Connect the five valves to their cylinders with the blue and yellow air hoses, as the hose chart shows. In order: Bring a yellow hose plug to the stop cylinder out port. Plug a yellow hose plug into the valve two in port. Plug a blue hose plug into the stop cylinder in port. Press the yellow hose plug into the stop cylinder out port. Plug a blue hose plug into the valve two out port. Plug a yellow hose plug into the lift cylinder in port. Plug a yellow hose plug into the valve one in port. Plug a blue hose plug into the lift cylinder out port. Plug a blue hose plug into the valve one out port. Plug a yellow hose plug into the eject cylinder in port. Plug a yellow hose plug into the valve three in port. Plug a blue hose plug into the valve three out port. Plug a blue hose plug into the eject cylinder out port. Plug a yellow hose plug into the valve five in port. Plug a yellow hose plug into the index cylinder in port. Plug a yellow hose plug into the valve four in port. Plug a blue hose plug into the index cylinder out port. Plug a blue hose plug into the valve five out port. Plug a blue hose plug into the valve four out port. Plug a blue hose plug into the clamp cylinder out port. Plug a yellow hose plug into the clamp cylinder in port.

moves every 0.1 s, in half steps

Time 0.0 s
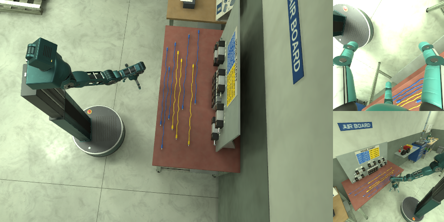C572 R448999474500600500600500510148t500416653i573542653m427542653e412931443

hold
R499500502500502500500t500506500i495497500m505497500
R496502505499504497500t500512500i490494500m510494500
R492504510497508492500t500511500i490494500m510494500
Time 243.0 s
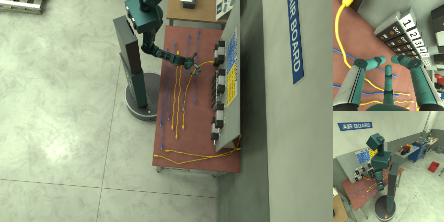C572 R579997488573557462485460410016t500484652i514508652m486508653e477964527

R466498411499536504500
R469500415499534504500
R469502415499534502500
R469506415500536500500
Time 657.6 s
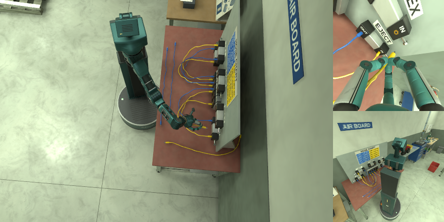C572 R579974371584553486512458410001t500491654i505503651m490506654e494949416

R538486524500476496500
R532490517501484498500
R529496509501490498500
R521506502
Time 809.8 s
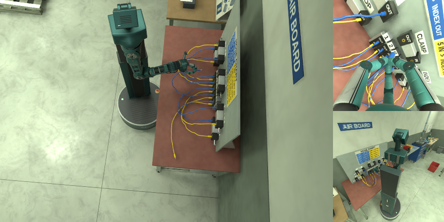C572 R569964480587550499524457413001t500491654i505503652m490506653e464957467

hold
hold
hold
R507500498
R519500497501500503500
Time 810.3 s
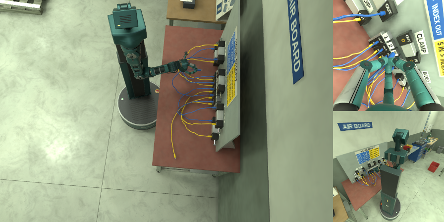C572 R570964479586550499524457413001t500491654i505503652m490506653e465957467

R535500492502502507500
R547500489501502509500
R557500486501502509500
R562500485501502509500
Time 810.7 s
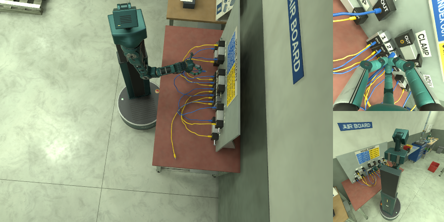C572 R579964478584555498525459412001t500491654i505503652m490506653e476956466

R556500488501502509500
R549500489501502509500
R542498491500500506500
R537498493500500506500
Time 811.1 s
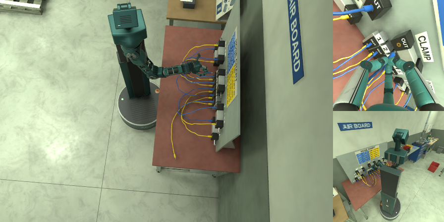C572 R591965475580560497527461412001t500491654i505503652m490506653e488952465

R532500495
R526502495
R519508497
R513514499
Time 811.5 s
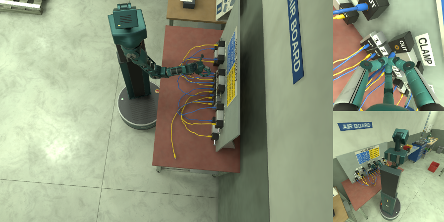C572 R596966474579561497527461412001t500491654i505503652m490506653e494949464

R508512501
R504508501
hold
hold
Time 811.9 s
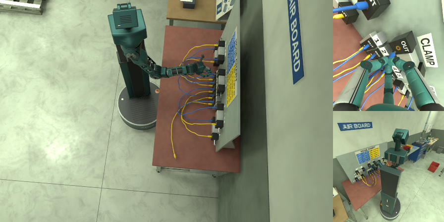C572 R597967474579561497527461412001t500491654i505503652m490506653e494949465

hold
R503500499499500497500
R506498500500498496500
R510498502500498494500
R513498501500498494500
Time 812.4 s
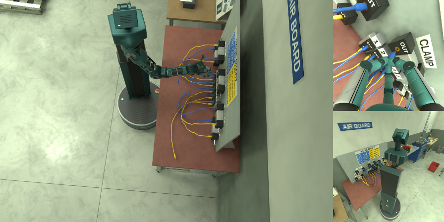C572 R598967475581559498527460412001t500491654i505503652m490506653e494949464

R509500499
R507498498
R507498498
R507498498
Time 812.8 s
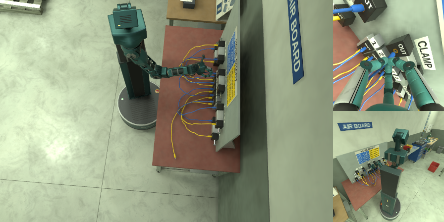C572 R600967474582558498527460412001t500491654i505503652m490506653e495949464

R507500498
R507500498
R507500498
R509498499
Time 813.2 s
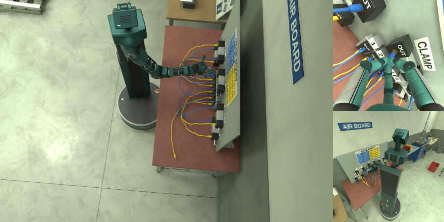C572 R601967474582558498527460412000t500491654i504503652m490506654e496948464

R509498499
R511500500
hold
hold
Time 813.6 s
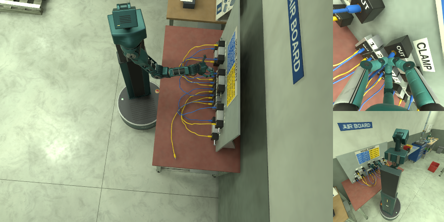C572 R602967474582558498527460412000t500491654i504503652m490506653e497948464

hold
hold
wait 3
R502500501
hold
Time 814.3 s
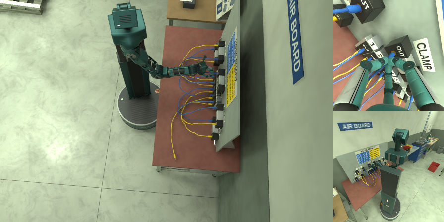C572 R602967474582558498527460412000t500491654i504503652m490506653e497948464

R503502499
hold
Rm510494495
Rt500505497i498499498m507496496
Rt500497498i505503500m500500498
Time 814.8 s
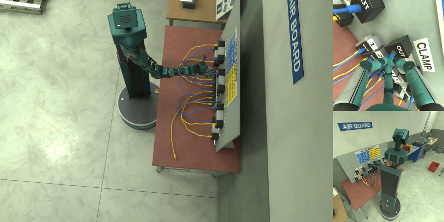C572 R602967474582558498527460412001t500490653i505503652m490506654e497948464

Rt500493499i510506501m495503499
Rt500492499m494503499
Rt500493500i507504501
Rt500497500
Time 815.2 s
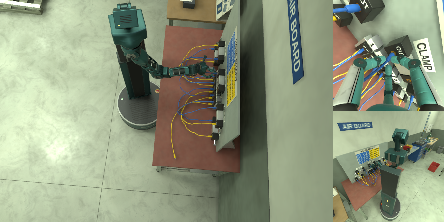C572 R603967474582558498526460412018t500482652i514508653m485509652e497948464

Rm499500500
Rt500501500
R497502501
R497502501499500497500
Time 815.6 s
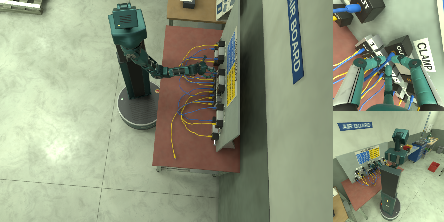C572 R602967474582558498526460412018t500482652i515509653m485509652e497948464

R496502500498502488500
R496504500499504480500
R498504499499504476500
R498504499498504473500
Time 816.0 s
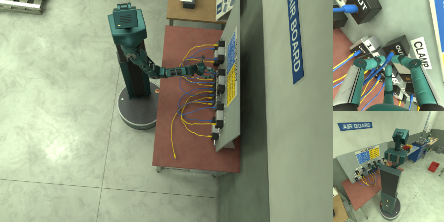C572 R602967474588548496520456412018t500483652i515509653m485509652e491951465

R498506499498504473500
R496508499499504476500
R499504497500502485500
hold
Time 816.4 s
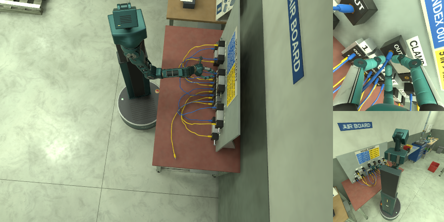C572 R602968474594533493510453412018t500483652i515509653m485509652e484953466

hold
Rt500502500i497498500m502499500
Rt500504500i495497500m504498500
Rt500504500
Rt500505500m504498500
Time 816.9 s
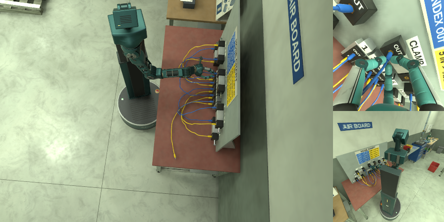C572 R602968474594533493510453412012t500486652i511507653m487507652e484953466

Rt500506497i491495495m508495496
R500500500t500502500i499500500m501499500
Rt500504498i494497497m505497497
Rt500508496i491495495m510494494
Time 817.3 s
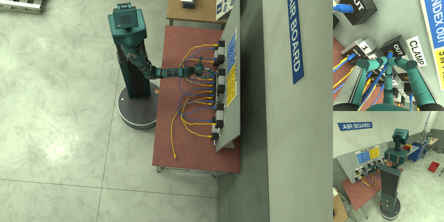C572 R602968474594533493510453412005t500488652i507504651m490506652e484953466

Rt500512494i486492491m515491491
Rt500509496i491495494m511493494
Rt500504498i497498498m505497497
hold
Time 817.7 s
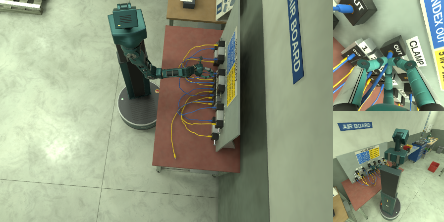C572 R602968474594533493510453412002t500489652i506503651m491505651e484953466

Rm505497497
Ri496498498
R503500499
R507498498
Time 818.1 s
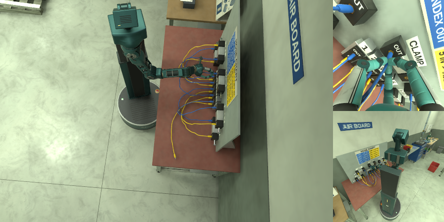C572 R602968474594533493510453412003t500489652i506503651m491505651e484953466

R510498497
R514500497
R517500496
R519500497
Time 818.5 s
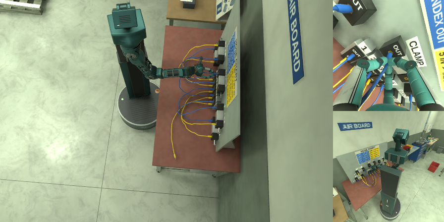C572 R603968474594533494510453412003t500489651i506503650m491505651e486953465

hold
R518500498
hold
hold
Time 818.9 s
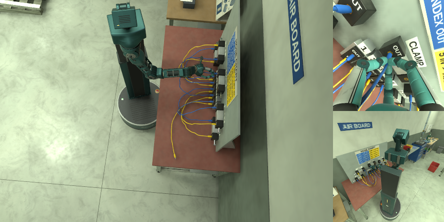C572 R603968474594533494510453412003t500489651i506503650m491505651e486953465

hold
R519500497
hold
R519500497
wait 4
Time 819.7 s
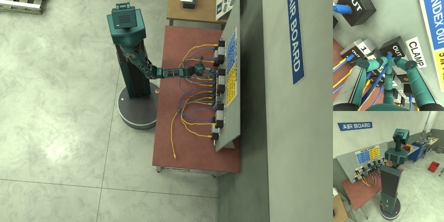C572 R603968474594533494511453412003t500489651i506503650m491505651e487952465

R520498497
hold
R520498497
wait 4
R523498496
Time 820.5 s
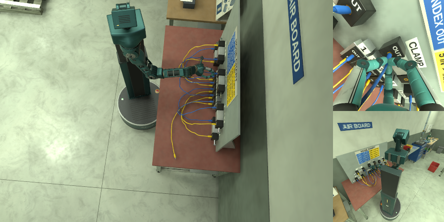C572 R604967474594533494511453412002t500489651i505503650m491505651e487952465

R527498496
hold
hold
hold
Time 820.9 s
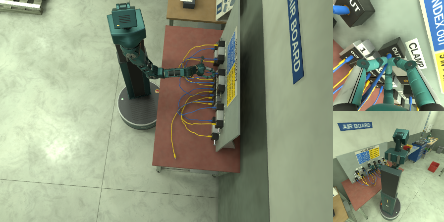C572 R605967474594533494511453412002t500489651i505503650m491505651e488952465

hold
hold
hold
hold
